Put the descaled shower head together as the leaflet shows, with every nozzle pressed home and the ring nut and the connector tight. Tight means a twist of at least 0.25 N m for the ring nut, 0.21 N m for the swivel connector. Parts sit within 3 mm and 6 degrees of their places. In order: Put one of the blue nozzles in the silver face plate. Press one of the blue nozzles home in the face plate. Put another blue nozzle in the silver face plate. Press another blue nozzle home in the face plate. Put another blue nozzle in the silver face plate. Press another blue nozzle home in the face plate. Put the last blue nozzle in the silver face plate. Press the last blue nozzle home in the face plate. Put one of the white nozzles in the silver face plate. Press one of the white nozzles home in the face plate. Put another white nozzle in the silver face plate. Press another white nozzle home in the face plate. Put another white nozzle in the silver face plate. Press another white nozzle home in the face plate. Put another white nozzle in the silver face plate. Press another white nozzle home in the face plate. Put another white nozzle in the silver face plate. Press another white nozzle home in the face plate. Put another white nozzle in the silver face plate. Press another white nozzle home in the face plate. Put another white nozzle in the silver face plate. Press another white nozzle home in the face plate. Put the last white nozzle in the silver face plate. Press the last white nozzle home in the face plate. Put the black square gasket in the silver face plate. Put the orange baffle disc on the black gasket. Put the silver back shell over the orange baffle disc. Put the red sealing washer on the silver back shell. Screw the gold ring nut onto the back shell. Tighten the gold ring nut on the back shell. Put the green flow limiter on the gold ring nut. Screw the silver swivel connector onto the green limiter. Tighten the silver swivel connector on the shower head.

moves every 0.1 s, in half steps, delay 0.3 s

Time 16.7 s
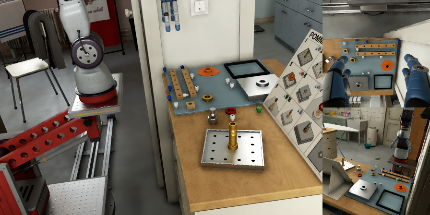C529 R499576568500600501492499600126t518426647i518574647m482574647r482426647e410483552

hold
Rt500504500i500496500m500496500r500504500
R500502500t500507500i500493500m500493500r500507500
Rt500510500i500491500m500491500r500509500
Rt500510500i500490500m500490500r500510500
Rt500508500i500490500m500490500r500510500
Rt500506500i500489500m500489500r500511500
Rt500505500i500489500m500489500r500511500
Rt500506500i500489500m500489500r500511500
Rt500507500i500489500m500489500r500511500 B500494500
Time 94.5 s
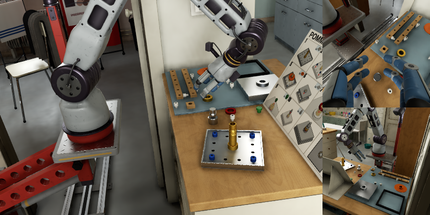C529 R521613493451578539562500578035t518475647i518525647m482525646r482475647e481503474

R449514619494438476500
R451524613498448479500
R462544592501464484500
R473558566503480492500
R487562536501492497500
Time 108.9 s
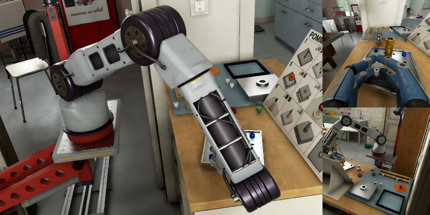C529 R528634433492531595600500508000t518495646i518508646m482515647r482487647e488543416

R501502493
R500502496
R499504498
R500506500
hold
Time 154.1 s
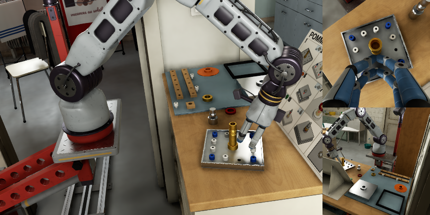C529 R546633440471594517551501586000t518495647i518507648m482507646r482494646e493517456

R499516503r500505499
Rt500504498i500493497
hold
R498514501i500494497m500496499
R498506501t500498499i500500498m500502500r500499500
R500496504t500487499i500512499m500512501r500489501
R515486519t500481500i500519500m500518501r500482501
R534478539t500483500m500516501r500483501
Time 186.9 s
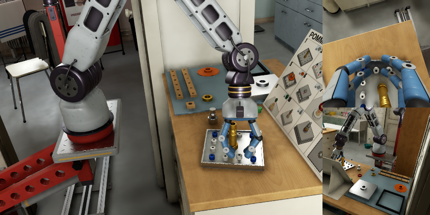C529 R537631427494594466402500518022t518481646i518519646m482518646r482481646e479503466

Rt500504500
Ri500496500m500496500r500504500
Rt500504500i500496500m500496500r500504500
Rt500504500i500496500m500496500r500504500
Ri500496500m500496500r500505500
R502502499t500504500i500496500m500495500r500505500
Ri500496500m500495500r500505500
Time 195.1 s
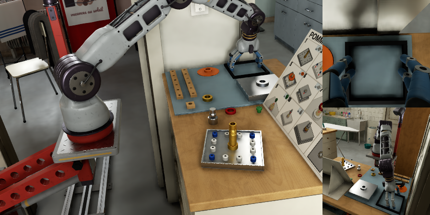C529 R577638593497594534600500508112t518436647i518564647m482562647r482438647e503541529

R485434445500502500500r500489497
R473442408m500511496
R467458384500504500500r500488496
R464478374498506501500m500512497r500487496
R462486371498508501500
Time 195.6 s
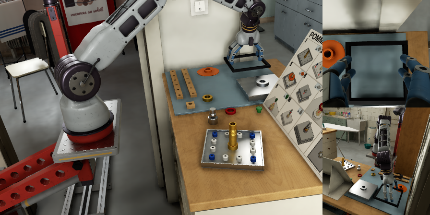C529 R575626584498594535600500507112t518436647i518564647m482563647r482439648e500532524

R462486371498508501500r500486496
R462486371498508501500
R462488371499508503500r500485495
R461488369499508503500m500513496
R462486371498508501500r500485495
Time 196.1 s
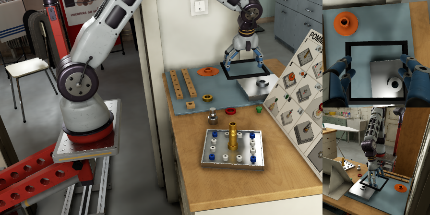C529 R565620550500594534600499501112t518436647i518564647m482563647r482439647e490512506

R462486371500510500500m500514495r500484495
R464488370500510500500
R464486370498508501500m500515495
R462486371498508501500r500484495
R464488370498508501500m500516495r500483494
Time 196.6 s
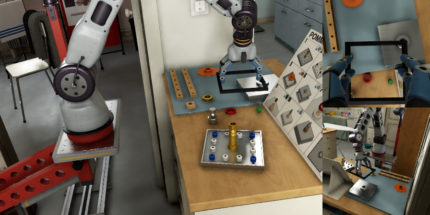C529 R555617515503594535600499492112t518436647i518564647m482562647r482438647e479501489

R464488370498508501500
R464488370499508503500m500517495
R464488370498508501500r500482494
R464504374498506501500m500518494
R466524382498506501500
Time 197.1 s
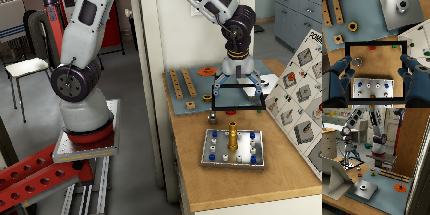C529 R546613480506594534599499484112t518436647i518564647m482562647r482438647e470496475

R476558411r500481494
R486580447m500519494
R494580476r500480494
R498560492m500520493r500480493
R500534500
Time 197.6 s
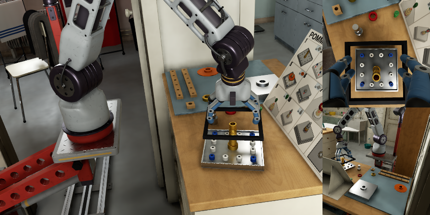C529 R538621451508594534598500479112t518436647i518564647m482562647r482437647e468498461

Rm500521493
Rr500479493
Rm500521492r500479492
Rm500522492
Rr500478492
hold
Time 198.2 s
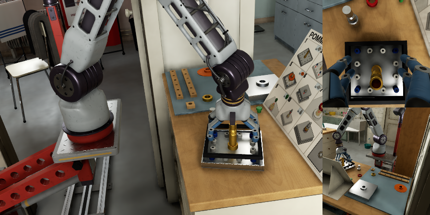C529 R537631449507594533598500479112t518436647i518564647m482562647r482438647e475503456

Rm500523492
Rm500523491r500477491
Rm500524491
R500502500r500476491
R500508500504502503500
R500514500507502505500
R500516500m500525490r500475490
R500512500
R501508497r500474490
R503504494m500526490
R504502495m500526489
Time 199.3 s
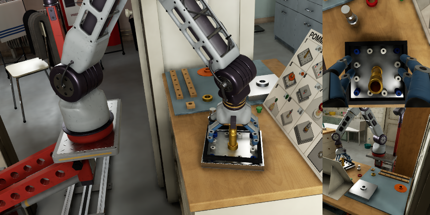C529 R537634449505593536598503479112t518436647i518564647m482562647r482438647e477505455

R504500498r500473490
R504502498499500498500m500527489r500473489
R500504500496500497500m500528489
R499508503m500529489
R497508504496500497500m500530488
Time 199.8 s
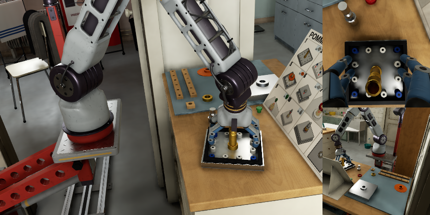C529 R538635449505593536598503478112t518436647i518564647m482561647r482437647e478506454

Rm500530488r500473489
Rm500530488
Rm500531488
Rm500531487
Rt500503500i500498500m500515495r500486495
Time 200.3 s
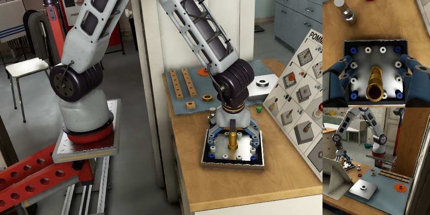C529 R537637449508594533598500478112t518436647i518564647m482562647r482437647e478505455

Rt500504500m500504499r500496499
R500498500t500509501i500487502m500489501r500511501
Rt500519501i500471501m500471501r500529501
Rt500529499i500457497m500455497r500545497
Rt500522498i500469496m500467496r500532496
Rt500484499i500523499m500524498r500477499
Rt500475500m500536501
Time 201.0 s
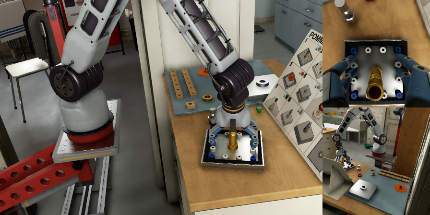C529 R538636449508594534598500478088t518447648i518550648m482552648r482449648e478505455

Rm500530500r500468500
Rm500514498
Rm500504499r500496499
Rm500501500
Rr500501500
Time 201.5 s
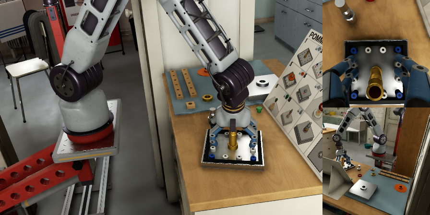C529 R537636449507594534598500478097t518443647i518555647m482556647r482444648e478505455

R499484503t500509500i500497500m500496500r500502500
R500458504t500513500i500493500m500493500r500506500
R504434521t500510500i500490500m500490500r500509500
R510422549t500505500i500489500m500489500r500511500
R514436583t500503500i500489500m500489500r500511500
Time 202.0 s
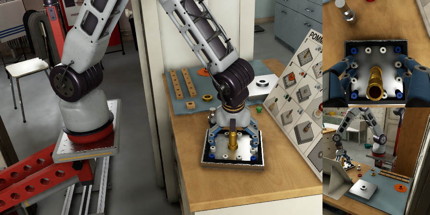C529 R537635449507594534598500478099t518443647i518558647m482559647r482441647e477505455

R518468608t500503500i500489500m500489500r500511500
R521494622500498500500t500504500i500489500m500488500r500511500
R523506626t500506500i500489500m500488500r500511500
R521510627t500507500i500495500m500495500r500505500
R521510627t500509500i500496500m500496500r500505500
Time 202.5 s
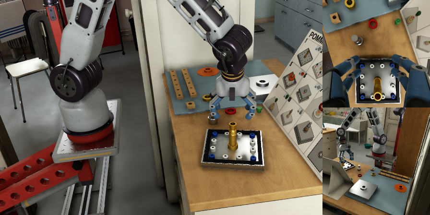C529 R540620466507594533598500478071t518455647i518542647m482543647r482456647e470497467

R521510627t500505500r500504500
R520510625502498499500t500505500
R515510625t500503499i500495499m500495499r500505499
R510510628t500508499i500488498m500488498r500511498
R501510628500498500500t500501500i500498500m500499500r500502500
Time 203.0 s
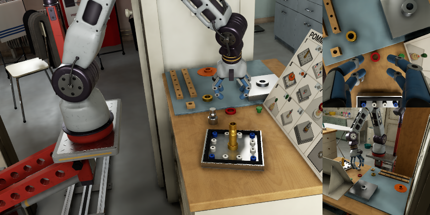C529 R545622497507594533598500479052t518465647i518533647m482533647r482466647e473498481

R494510627i500504501m500504501r500497501
R487510626
R482510626
R478510626502498499500
R480508626
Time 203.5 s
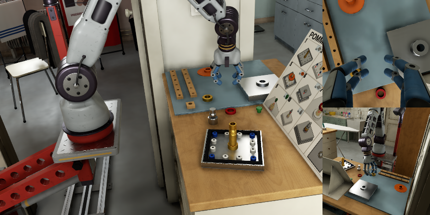C529 R547625534506594533598500481042t518470646i518528646m482528646r482472646e477501497

R479510624
R480510626
R479510619
R481510607
R485512584
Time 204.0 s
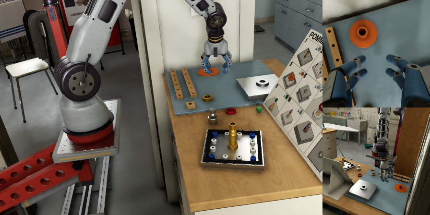C529 R541628568506594533598500482047t518469646i518531647m482531647r482469647e477505514

R489516565
R493514539
R498506517
hold
R500500500
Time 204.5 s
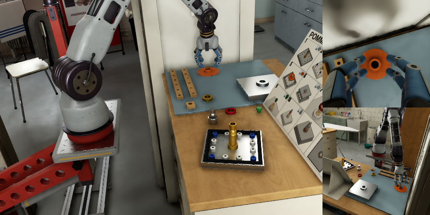C529 R536631594506594533598500482047t518469646i518531647m482531647r482469647e477511528

hold
hold
hold
hold
R500508500
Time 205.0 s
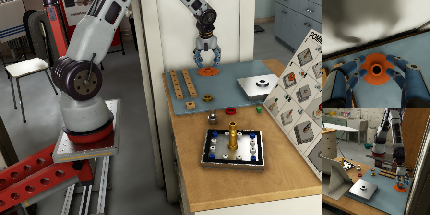C529 R536632596506594534598500482047t518469646i518531647m482531647r482469647e477512529

R502518499499498498500
R502522499
R500520500
R498516501
R500510500
R500504500
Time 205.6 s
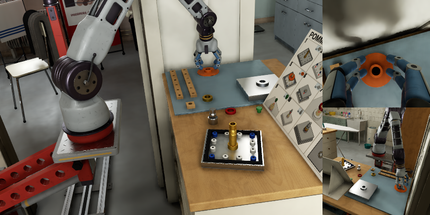C529 R536635596506594533598500482047t518469646i518531647m482531647r482469647e478513530

Rr500499500
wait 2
Rt500503500i500496500m500496500r500503500
Rt500505500i500494500m500495500r500505500
Rm500495500
Rt500505500i500494500m500495500r500505500
Rt500505500i500494500m500495500r500505500
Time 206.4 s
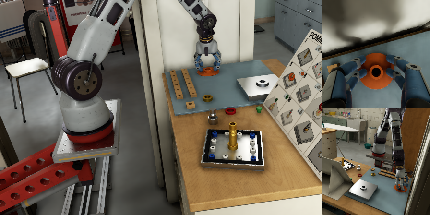C529 R536637596506594533598500482043t518470646i518530647m482530647r482469646e479514531

Rt500505500i500494500m500495500r500505500
Rt500505500i500494500m500495500r500505500
Rt500505500i500494500m500495500r500505500
Rt500505500i500494500m500499500r500499500
Rt500505500i500494500m500500499r500499500
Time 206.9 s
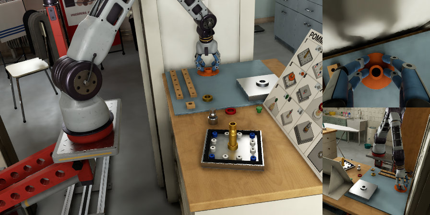C529 R536637596506594533598500482026t518478646i518521647m482524647r482475646e479514531

Rt500505500i500494500
Rt500505500i500494500
Rt500505500i500494499
Rt500505500i500494499m500501500
Rt500505500i500495500
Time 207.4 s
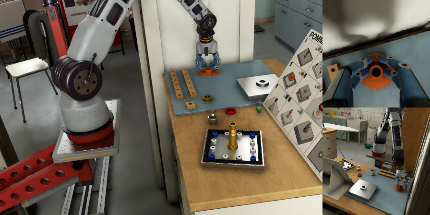C529 R536637596506594533598500482009t518486646i518512647m482524646r482475646e479514531

Rt500505500
Rt500501500i500499500m500499500r500501500
Rt500503498i500494497m500494499r500506499
Rt500502498i500495497m500495499r500505499
hold
hold
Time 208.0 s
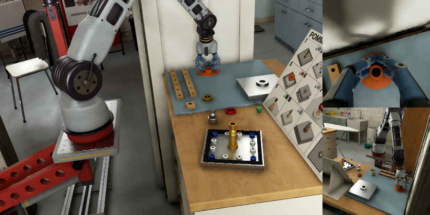C529 R536637596506594533598500482000t518493647i518506647m482524646r482475646e479514531

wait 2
R500498500
R500494496
R499480476
R501468450
R501464416
R501472389
R500474374
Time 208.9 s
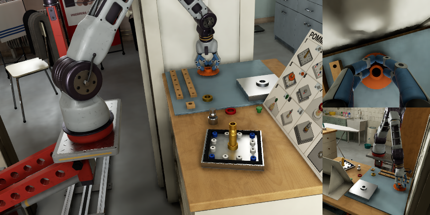C529 R536634593506594533598500482000t518492646i518505646m482524646r482476646e478513529

R501478371501500502500
R500478369
R500480369
R500478369
R500478369
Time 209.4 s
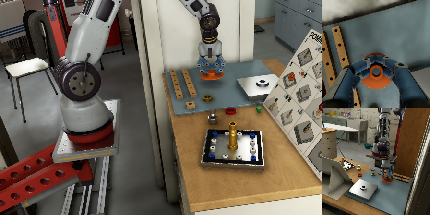C529 R537627562506594534598500482000t518492646i518505646m482524646r482476646e474502512

R500478369
R500478369
R501480368
R501478368
R501480368
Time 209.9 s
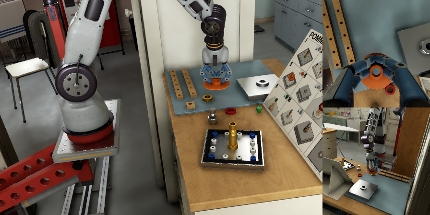C529 R537621527506594535598500482000t518492646i518505646m482524646r482476646e468495494

R500478369
R501480368
R501478368
R501480368
R502480370t500502499i500497498
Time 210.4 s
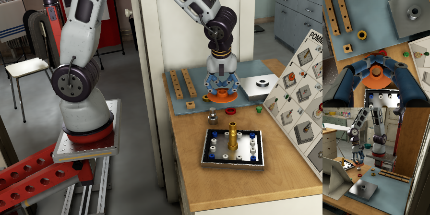C529 R537615492507594535598500482000t518492646i518505646m482524646r482476646e464493479

R503486379
R502494395
R501510425
R502522452
R501518477
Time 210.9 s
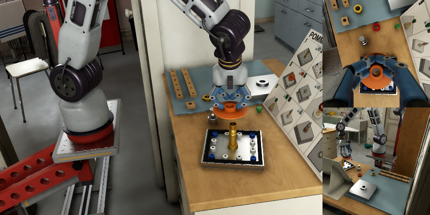C529 R537610458507594534598499482000t518492646i518505646m482524646r482476646e463494466

Ri500496499
R500500500
hold
hold
hold
hold
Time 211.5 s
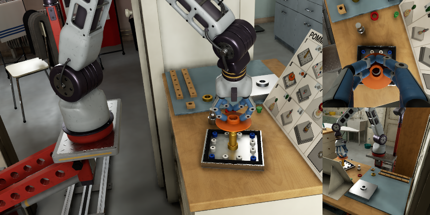C529 R537613449506594534598500483000t518492646i518505646m482524646r482476646e466497461

hold
R498502501
R498504501
R498506501
R500508500
R500508500
R500508500
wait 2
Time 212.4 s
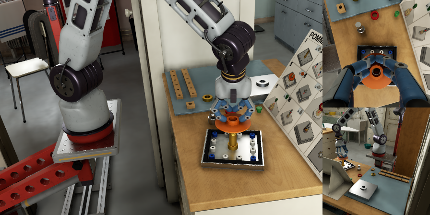C529 R537615449506594534598500482000t518492646i518505646m482524646r482476646e467497460

hold
R500516500
R500532500
R500542500
R500542500
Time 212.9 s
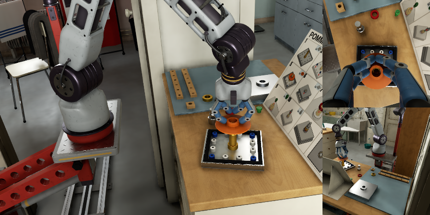C529 R537616449506594534598500482000t518492646i518505646m482524646r482476646e467497460

R500542500
R500538500
R500530500
R500524500
R498518501
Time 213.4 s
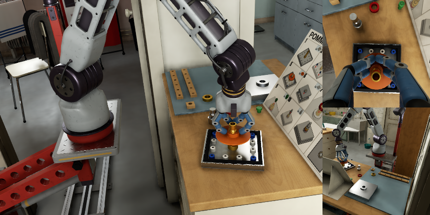C529 R537626449506594534598500482000t518492646i518505646m482524646r482476646e473501457

R500514500
R500506500
R500502500
hold
hold
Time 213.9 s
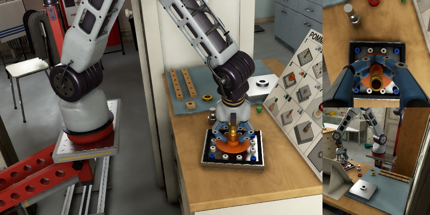C529 R537632449506594534598500482000t518492646i518505646m482524646r482476646e476503456

hold
R500498500t500497500i500503500m500499500r500502500
Rt500486501i500515501m500504500r500497500
Rt500478500i500524500m500507500r500493500
Rt500481500i500522500m500507500r500493500
Ri500514500
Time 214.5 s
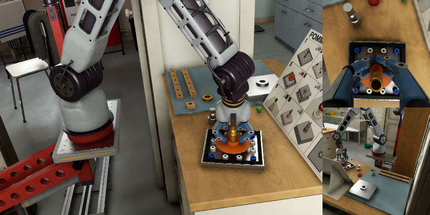C529 R537632449506594534598500482000t518490646i518507646m482524646r482476646e476503456

hold
hold
hold
R503474505t500498500i500503500m500502500r500498500
R508448516t500497500m500503500r500497500
R525442548496500502500t500498500
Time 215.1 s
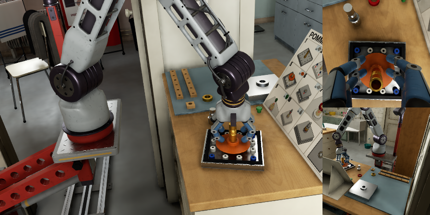C529 R537632449506594534598500482046t518469646i518531647m482531646r482469646e476503456

R543456579492500502500
R554478603488500504500
R556496613486500503500
R561508617486500503500
R558508616485500501500
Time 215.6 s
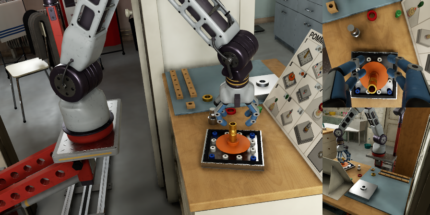C529 R542622459506595531598500482051t518466646i518533647m482534646r482466646e473499464

R560508615483500502500
R561506617483500502500
R561510617483500502500
R558510616485500501500
R560508615487500500500
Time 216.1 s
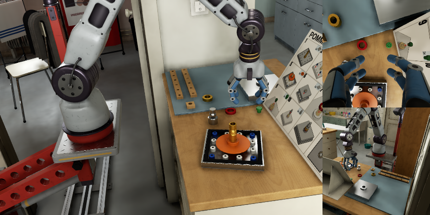C529 R557622490503599517598500482051t518466646i518533647m482534646r482466646e481503481

R559508614488500502500
R554510603491500500500
R545512587496502500500
R533512564
R523516544500500500500
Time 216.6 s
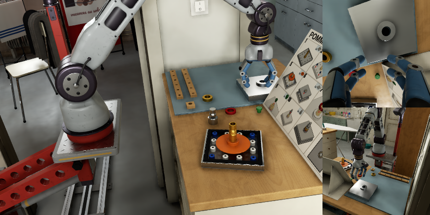C529 R573625520500600503598501483051t518466646i518533647m482534646r482466646e494515500

R512510523
hold
hold
hold
hold
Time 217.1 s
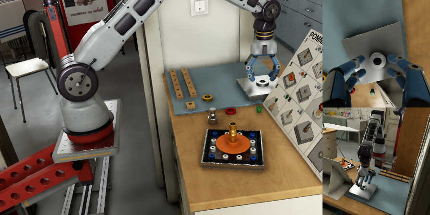C529 R581628536499600500598501482051t518466646i518533647m482534646r482466646e501525509

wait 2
R503510501
R505520502
R505524502
R501522502
R500514500
